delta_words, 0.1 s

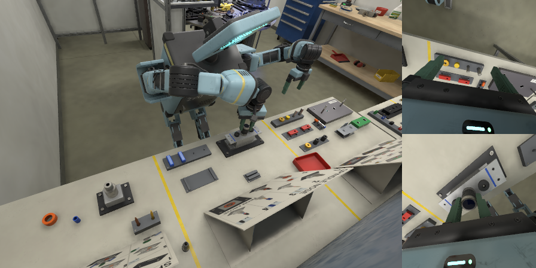R 260 619 630, 0 100 0, -100 0 -5, 32. L 551 573 905, -1 100 -1, 88 1 48, 110. Base. Camera 734, 6 73 68, 100 -8 0

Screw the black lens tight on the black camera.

R up 1 away 1 cw 30 close 9 L right 0 tipaway 0 B500500500
